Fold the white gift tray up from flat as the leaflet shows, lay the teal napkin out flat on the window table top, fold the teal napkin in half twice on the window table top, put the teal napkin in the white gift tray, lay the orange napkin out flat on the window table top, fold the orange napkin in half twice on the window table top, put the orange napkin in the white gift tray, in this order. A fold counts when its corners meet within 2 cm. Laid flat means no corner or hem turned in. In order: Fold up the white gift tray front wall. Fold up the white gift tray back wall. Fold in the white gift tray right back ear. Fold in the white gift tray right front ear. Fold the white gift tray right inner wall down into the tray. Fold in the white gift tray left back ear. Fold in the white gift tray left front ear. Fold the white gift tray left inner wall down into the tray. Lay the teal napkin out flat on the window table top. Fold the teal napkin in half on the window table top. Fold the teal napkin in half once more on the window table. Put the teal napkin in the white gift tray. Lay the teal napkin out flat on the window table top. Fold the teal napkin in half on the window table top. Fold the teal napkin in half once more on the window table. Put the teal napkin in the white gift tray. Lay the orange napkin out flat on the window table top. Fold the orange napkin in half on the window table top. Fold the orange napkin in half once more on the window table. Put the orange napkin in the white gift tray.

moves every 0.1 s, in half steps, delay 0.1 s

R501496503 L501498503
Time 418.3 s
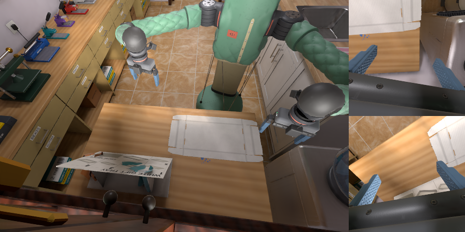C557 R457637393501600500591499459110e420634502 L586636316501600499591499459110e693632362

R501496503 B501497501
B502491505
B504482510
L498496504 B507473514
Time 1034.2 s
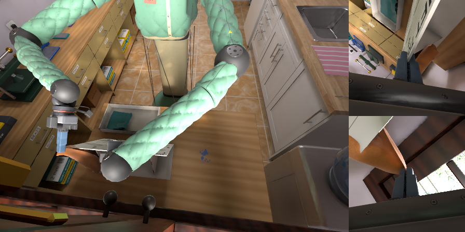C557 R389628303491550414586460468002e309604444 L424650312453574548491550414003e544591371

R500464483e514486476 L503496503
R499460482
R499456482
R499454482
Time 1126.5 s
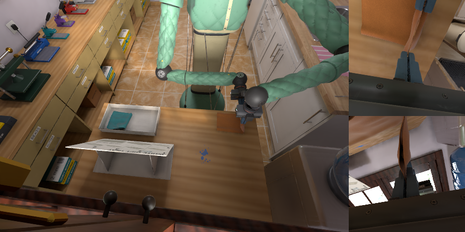C557 R583688379489510401598485487002e470691469 L579687359509600499599491488002e692621409

R473508508497504471500e485506522 L471508508497502480500
R473508508498504469500 L471508508497500480500
R471508508496502468500 L469506507496500479500
R471510508495502470500 L472508506496500479500
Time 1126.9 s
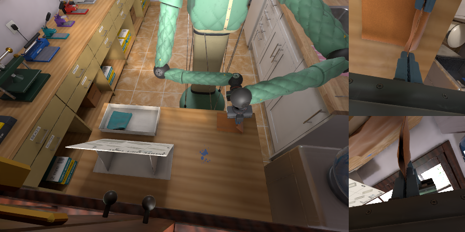C557 R578690380489510401592463486002e466692475 L573689360523597497596477488002e681623403

R469512507496504468500e481506525 L471512508497500480500
R470514505495504464500 L471518508497500480500
R471520508496504462500 L469520507497500480500e435490469
R471522508496504462500 L468520509497500481500e431472461
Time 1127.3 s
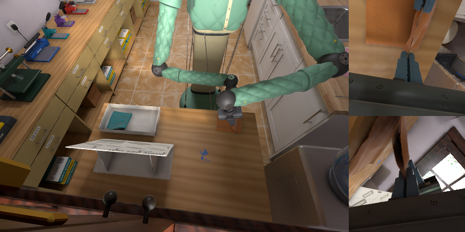C557 R572694381489510401579441485002e462694482 L567693361538592495592462489002e669624398

R471520508494504461500 L469516507497500481500e430464461
R473520508495504464500 L470516510499500482500e432470466
R483508506496502477500 L481506505
R493502506
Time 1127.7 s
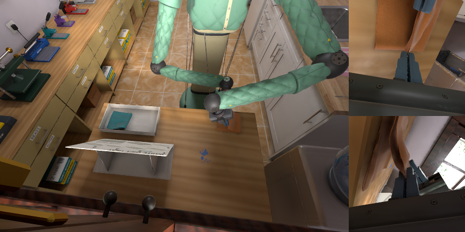C557 R566698382489510401560421485002e459696490 L561697362550587494586450489002e655618390

L501498503500500500500
hold
hold
hold
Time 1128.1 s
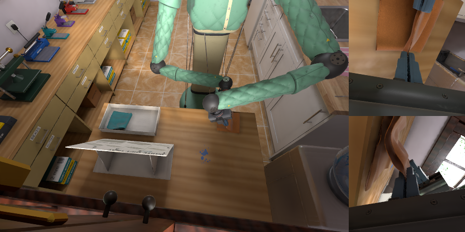C557 R566698382489509401559421486002e458696491 L561698363550587494586450489002e653617390

R490506503499500491500 L492504503500500496500e478494491
R483514504498502484500 L485512505499500493500e461488484
R481518505497502481500 L479516504497500492500e453488483
R481516505497502481500 L480516507499500493500e455490488
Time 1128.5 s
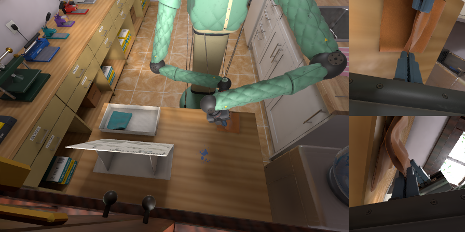C557 R564700382489509401553416486002e457696492 L559700363553585493584447490002e650616388

R481516505499502482500 L483514506499500491500e455492488
R483514504499502482500 L485512505499500491500e453492488
R486512503498500484500 L485512505499500493500e459492490
R488506504497500486500 L488508504500500496500e463486491
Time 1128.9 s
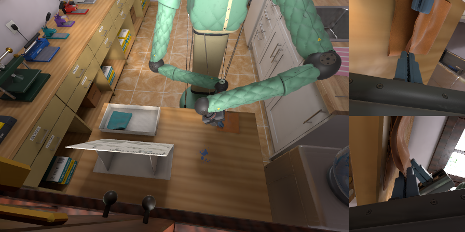C557 R560704383489509401541410487002e455697496 L555704364558581493581442490002e642613385

R488506504499502487500 L488506504500500496500e464486492
R490506503498502488500 L490506503e467488491
R490506503498502488500 L490506504500500496500e464488492
R490504503498500488500 L491504505500500496500e466490493
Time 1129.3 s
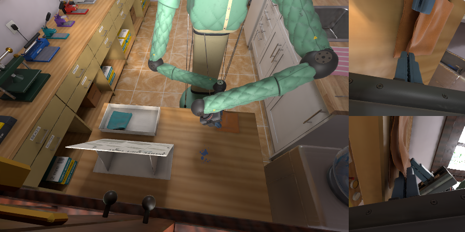C557 R557706383489509401532406488002e454697499 L553706364560580492579440490002e635610383

R495502502 L495500502499500497500
hold
L501498503
hold
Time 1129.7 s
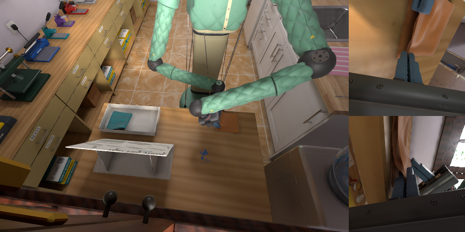C557 R556707383489509401529405488002e453697500 L551706364561579492578438491002e631608382

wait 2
R502496501
L504498502
R502498501501502498500
hold
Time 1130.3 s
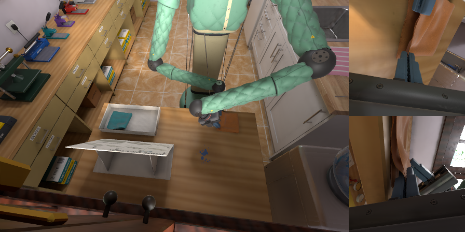C557 R556707383489509401529405488002e453697500 L552707364561579492578438491002e632608382

R501498503500500500500
hold
R499496502 L498498504
R497494501 L497498503
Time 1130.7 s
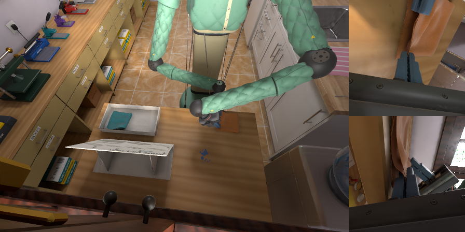C557 R557707383489510401528405488002e453697500 L552707364561579492578438491002e632608382

R497494503500500500515 L495498502500500500515
R497494503500500500507 L497496503500500500508
R499494502
hold
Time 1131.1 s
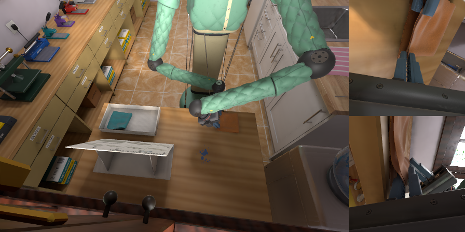C557 R556706383489510401528405488016e453697500 L551707364561579492578438490010e631608382

L502498501
hold
R498498504 L499498502
R491498505e490494494 L492494503
R484498507 L485492505500500500504
